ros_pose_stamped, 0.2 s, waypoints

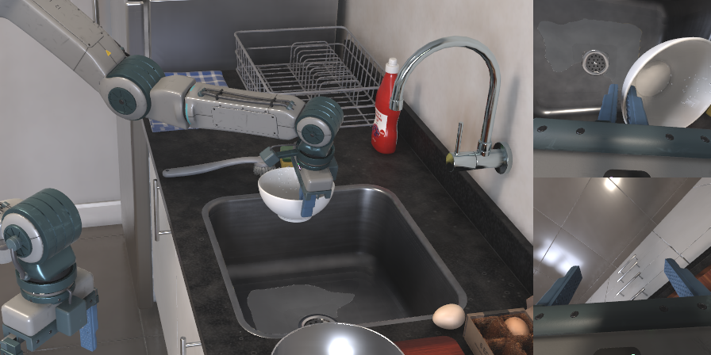R 725 -239 1085, 0 0 -100, 0 100 0, 110. L 712 436 973, -16 17 -97, -69 69 23, 11. Camera 1368 -842 1847, -44 75 -49, 85 52 4
right_pose: {position: {x: 0.7246, y: -0.2394, z: 1.0846}, orientation: {x: 0.000, y: -1.000, z: 0.001, w: 0.001}}
right_gripper: {position: 0.1100}
left_pose: {position: {x: 0.7115, y: 0.4363, z: 0.9729}, orientation: {x: 0.380, y: -0.917, z: -0.109, w: 0.044}}
left_gripper: {position: 0.0109}

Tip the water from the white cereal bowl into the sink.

right_pose: {position: {x: 0.7243, y: -0.2396, z: 1.0848}, orientation: {x: 0.000, y: -1.000, z: 0.001, w: 0.001}}
left_pose: {position: {x: 0.7085, y: 0.4393, z: 0.9727}, orientation: {x: 0.379, y: -0.916, z: -0.125, w: 0.051}}
left_gripper: {position: 0.0002}
